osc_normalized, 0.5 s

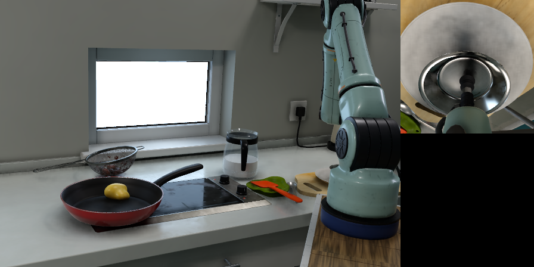R 285 -516 32, 0 0 -100, -100 -9 0, 0. Camera 318 1025 497, 29 -93 -23, -95 -30 5

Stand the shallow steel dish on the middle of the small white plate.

[-0.001, 0.001, -0.062, 0.000, 0.000, 0.000, -1.00]
